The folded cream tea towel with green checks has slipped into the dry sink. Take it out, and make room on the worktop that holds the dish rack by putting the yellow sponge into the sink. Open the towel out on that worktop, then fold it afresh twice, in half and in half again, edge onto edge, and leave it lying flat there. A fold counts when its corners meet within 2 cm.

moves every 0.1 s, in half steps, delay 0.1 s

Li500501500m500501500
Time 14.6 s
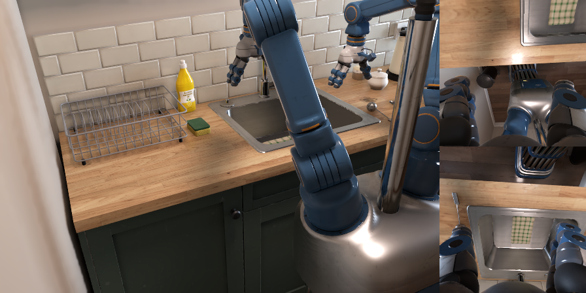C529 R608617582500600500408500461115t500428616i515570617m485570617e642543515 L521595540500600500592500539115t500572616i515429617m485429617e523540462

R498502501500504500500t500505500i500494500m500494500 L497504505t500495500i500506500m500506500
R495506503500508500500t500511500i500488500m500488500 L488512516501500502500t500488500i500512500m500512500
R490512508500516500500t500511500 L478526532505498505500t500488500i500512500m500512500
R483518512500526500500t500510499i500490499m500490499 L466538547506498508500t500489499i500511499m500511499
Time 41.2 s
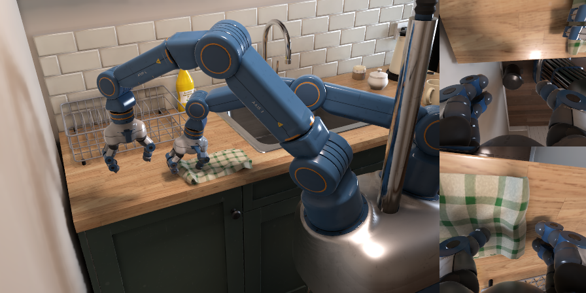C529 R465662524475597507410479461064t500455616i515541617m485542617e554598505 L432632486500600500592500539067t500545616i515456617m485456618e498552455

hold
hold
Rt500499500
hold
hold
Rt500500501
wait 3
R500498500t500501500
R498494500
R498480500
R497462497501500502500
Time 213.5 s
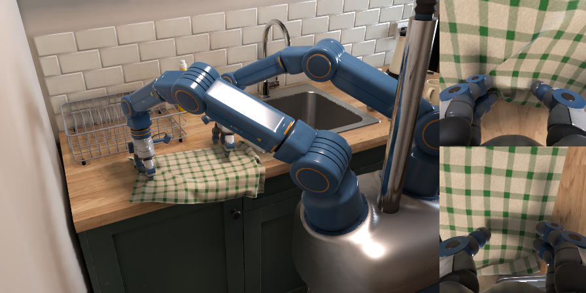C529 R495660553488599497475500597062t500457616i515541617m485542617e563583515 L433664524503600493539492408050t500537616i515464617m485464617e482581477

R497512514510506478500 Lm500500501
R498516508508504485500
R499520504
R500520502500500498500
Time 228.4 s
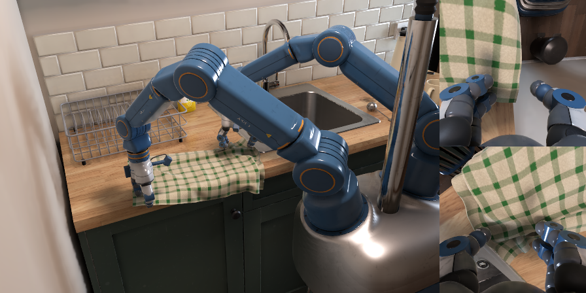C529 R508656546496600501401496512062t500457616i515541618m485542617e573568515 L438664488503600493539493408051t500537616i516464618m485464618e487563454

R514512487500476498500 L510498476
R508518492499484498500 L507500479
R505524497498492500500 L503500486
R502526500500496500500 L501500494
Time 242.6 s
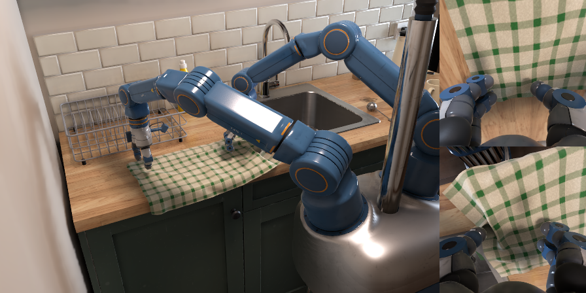C529 R513657547499600498400499495070t500453616i515545617m485546618e575568517 L431659532502600495539494408050t500537616i515464618m485464617e482585482

R501500515500534500500t500504500i500497500m500497500
R499500514499534498500t500510498i500492499m500492499
R499500514499534498500t500502500i500497500m500496500
R499500514500534500500t500505499i500496499m500495499
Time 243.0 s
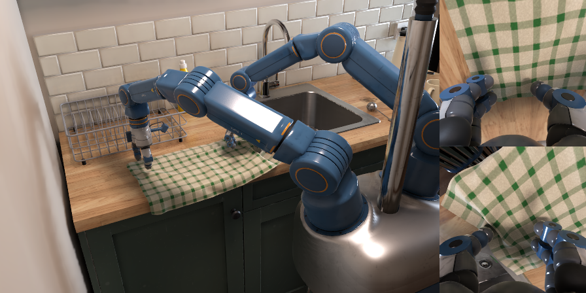C529 R513657550499600498402500522053t500463615i515538617m485538617e574569517 L431659532502600495539494408050t500537616i515464618m485464617e482585482

R501498515500534500500t500509498i500492499m500492499
R501498513500534498500t500499500i500500501m500499500
R501500515500534498500t500497501i500501501
R499500514499534498500m500503501
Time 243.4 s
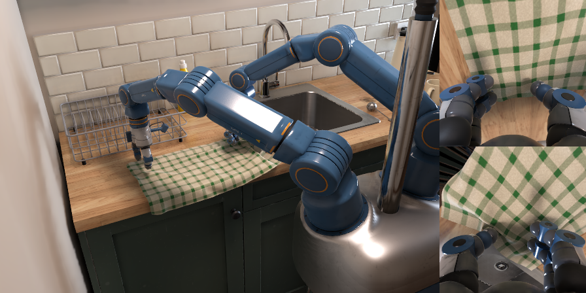C529 R513657553500600498412500547043t500467615i515533617m485533617e572571517 L431659532502600495539494408050t500537616i515464618m485464617e482585482

R501500515499534498500i500502500
R499500514500534500500
R499498514500534500500
R499498514500534498500
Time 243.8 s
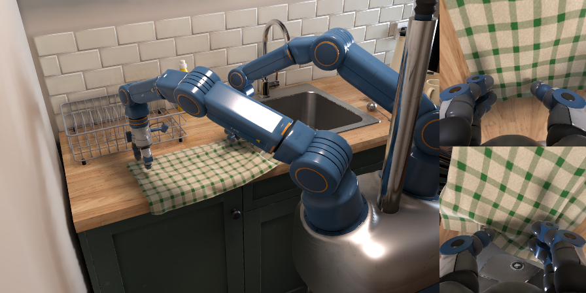C529 R512657557500600498428502569050t500463616i515536618m485535618e571573517 L431659532502600495539494408050t500537616i515464618m485464617e482585482

R501500515500534498500
R501500515500532498500
R499500514500530498500 L500500500
R499502514500526498500 L500504500
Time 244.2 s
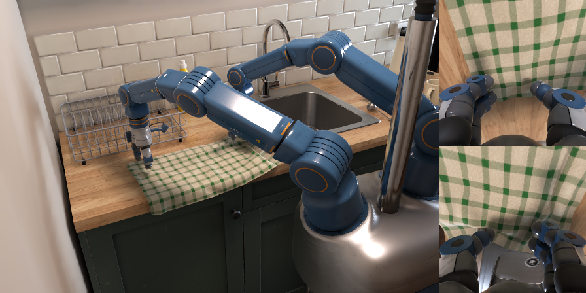C529 R512657560501600498448503585050t500463616i515536617m485536618e569576518 L431659532502600495539494408050t500537616i515464618m485464617e482585482

R501508513500518500500 L500510500
R501510515500510500500 L500516498
R501514513 L500518498
R500518508 L500518498
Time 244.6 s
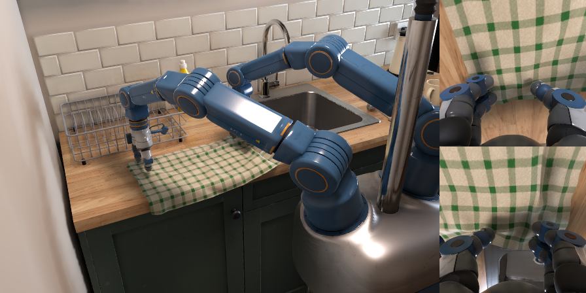C529 R512659563501600497459503591050t500463616i515536617m485536618e568579519 L431662532502600495539494408050t500537616i515464618m485464617e482587482

R499520504 L500514500
R500520500 L500510500502500500500
R502518500
R502514499 L500500498
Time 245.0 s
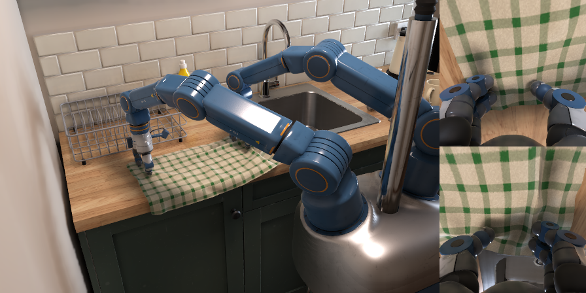C529 R512663564501600497458503591050t500463616i515536617m485536618e568581520 L431664533502600495539495408050t500537616i515464618m485464617e481587482

R500508498
hold
hold
hold
R499498504 L499500504
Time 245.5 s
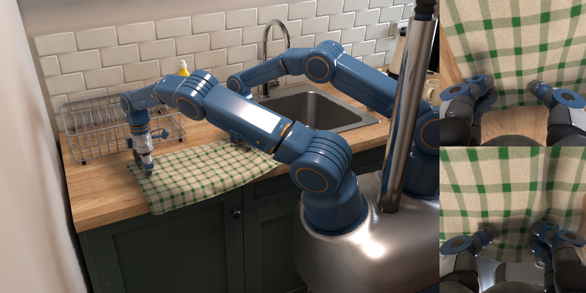C529 R512665564501600497458503591050t500463616i515536617m485536618e567582520 L431665532502600496539495408050t500537616i515464618m485464617e481587482

R496498509 L496500509
R493500513 L492500517
R492500515 L491498520
R492500517 L490500522
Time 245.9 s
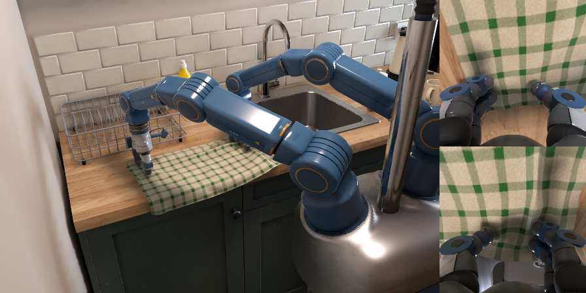C529 R511665566501600497458503591050t500463616i515536617m485536618e567586522 L429665535502600496539495408050t500537616i515464618m485464617e481592485

R492500517 L490500522
R492500517 L491500520501500502500
R490498516 L491500520503500505500
R490500516 L489498520504500507500
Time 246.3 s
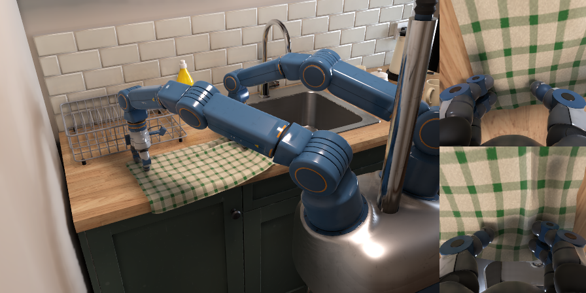C529 R509665570501600497458503591050t500463616i515536617m485536618e566590524 L428665540502600496539496408050t500537616i515464618m485464617e482597489

R492500517 L489498520506500508500
R495500513 L492500517506500508500
R496500509 L495498511
L497498505501500502500
